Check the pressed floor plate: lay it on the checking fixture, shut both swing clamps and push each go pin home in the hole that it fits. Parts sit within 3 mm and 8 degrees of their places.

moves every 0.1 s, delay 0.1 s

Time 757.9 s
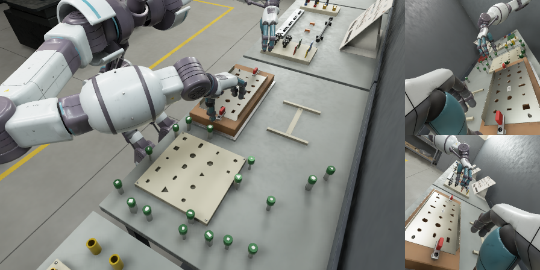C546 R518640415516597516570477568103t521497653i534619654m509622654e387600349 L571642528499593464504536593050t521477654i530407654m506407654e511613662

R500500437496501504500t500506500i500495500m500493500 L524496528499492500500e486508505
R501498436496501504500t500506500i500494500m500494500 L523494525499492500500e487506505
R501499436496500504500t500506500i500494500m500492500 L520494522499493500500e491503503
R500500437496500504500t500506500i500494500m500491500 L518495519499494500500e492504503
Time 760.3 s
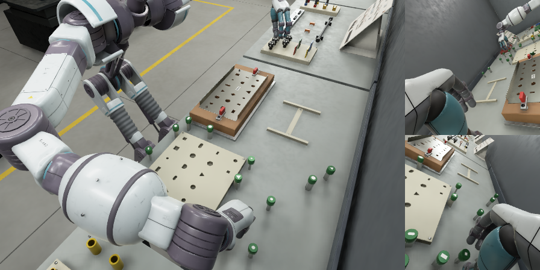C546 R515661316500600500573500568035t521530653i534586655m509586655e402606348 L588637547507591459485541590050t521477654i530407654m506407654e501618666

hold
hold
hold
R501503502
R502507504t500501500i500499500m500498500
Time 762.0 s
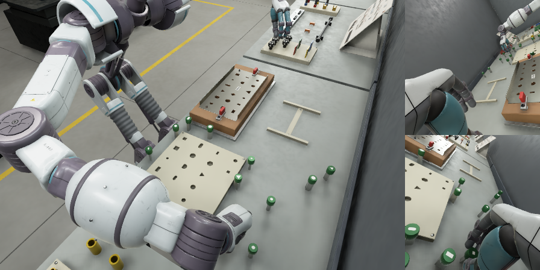C546 R516669318500600500573500568016t522537653i534575655m509573655e402608348 L588637547507591459485541590050t521477654i530407654m506407654e501618666

Ri499494498m500496498
Rt501513497i499492498m500494498
hold
Rt501513497
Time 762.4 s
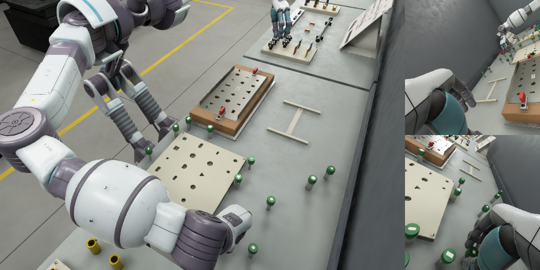C546 R516669318500600500573500568014t522539653i534574655m509573654e402608348 L588637547507591459485541590050t521477654i530407654m506407654e501618666

R499500500t501514496i498492497m499493497
hold
R500500500i498492497
Rt501515496m500493497
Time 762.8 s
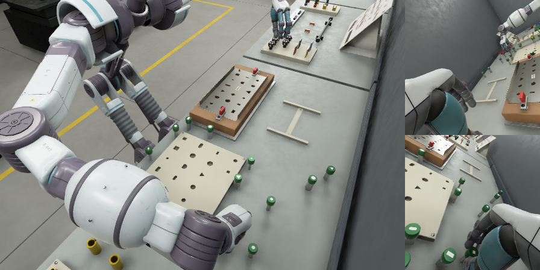C546 R516669318500600500573500568014t522539653i534574655m508573654e401608348 L588637547507591459485541590050t521477654i530407654m506407654e501618666

R501497500i498491497
R500492500
R500482501t502516495
R500472504m500492497
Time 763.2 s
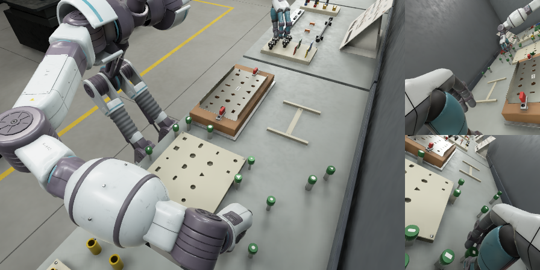C546 R516667318500600500573500568014t522539653i534574655m509573654e401608348 L588637547507591460485541590050t521477654i530407654m506407654e501618666

R503464514
R506461528t501517495i498490497e494483499
R509466542m499492496e490484500
R511475552e492491500
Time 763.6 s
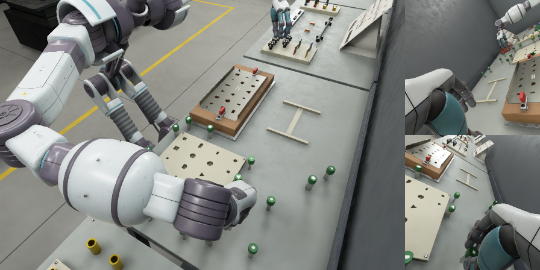C546 R518652326500600499573501568013t522539653i534574655m509573655e399603348 L588637547507591459485541590050t521477654i530407654m506407654e501618666

R511486557501499500500e494496500
R509495559e495498500
R508499560e496499500
R510497562502499499500e501498500
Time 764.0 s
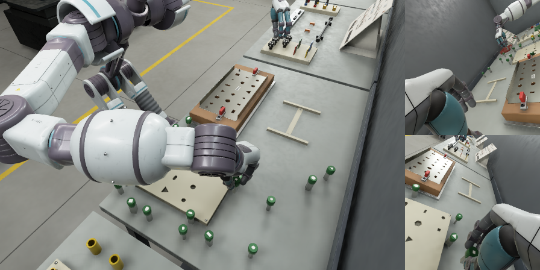C546 R522647351499600499573501569013t522539653i534574655m508573654e396600348 L588637547507591459485541590050t521477654i530407654m506407654e501618666

R512499563e505499500
R512500563e509499500
R511501563501499499500e511499500
R511501565e515499500
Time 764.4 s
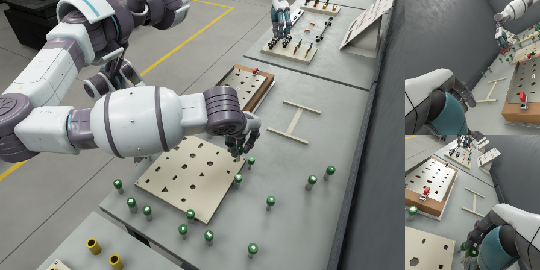C546 R527646379500600500572500569013t522539653i534574655m508573654e399599348 L588637547507591460485541590050t521477654i530407654m506407654e501617666

R511500566e521495501
R510499567e525494502
R510499565501499499500e528495503
R511501564e530496503
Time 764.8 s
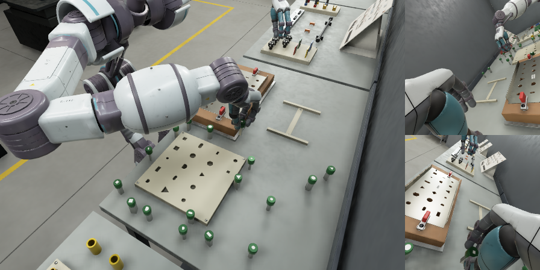C546 R531646407500600500572500570013t522539653i534573655m508573654e407596349 L588637547507591460485541590050t521477654i530407654m506407654e501617666

R511500562e534494505
R511500562501499499500e537493507
R511500562e540494509
R510504560e540496510
